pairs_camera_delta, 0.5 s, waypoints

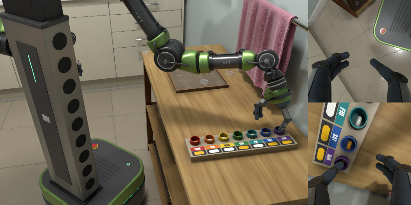R 425 70 1098, -1 81 59, -61 -47 64, 76, tips 0 -47 145, 12 46 147, -12 46 147. L -437 -138 1660, 18 61 77, -42 76 -50, 49, tips 0 34 146, 12 -33 147, -12 -33 147. Base. Camera 1482, -3 -83 -55

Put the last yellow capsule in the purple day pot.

R: position x=-6 y=+0 z=-4 rotation rx=-0.2 ry=-5.9 rz=-3.8 grip=-1 thumb thumb_x=+0 thumb_y=+1 thumb_z=+0 index index_x=+0 index_y=+0 index_z=+0 middle middle_x=+0 middle_y=+0 middle_z=+0 | L: position x=+0 y=+0 z=+0 rotation rx=-0.8 ry=+0.1 rz=+0.2 grip=+1 thumb thumb_x=+0 thumb_y=+0 thumb_z=+0 index index_x=+0 index_y=+0 index_z=+0 middle middle_x=+0 middle_y=+0 middle_z=+0 | base forward=+0 left=+0 turn_left=+0.0
